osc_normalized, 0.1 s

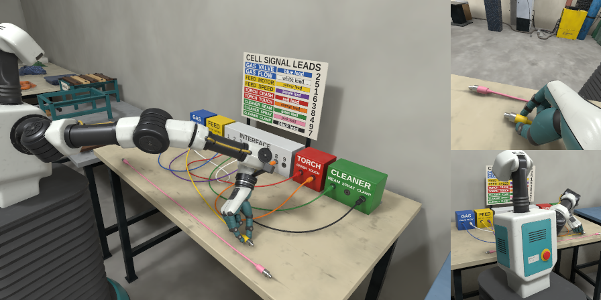R 294 -722 16, -16 -48 -87, -95 32 0, 4, tips 16 33 125, 16 58 126, 6 45 63, -10 42 56, -22 42 51. Base. Camera -268 -1067 587, 73 54 -42, 60 -80 1

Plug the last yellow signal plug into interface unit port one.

[-0.002, 0.002, 0.022, 0.000, 0.000, 0.000, 1.00, 0.000, 0.000, 0.000, 0.000, 0.000, 0.000, 0.000, 0.000, 0.000, 0.002, 0.011, -0.005, 0.000, 0.000, 0.000, 0.000, 0.000, 0.000]
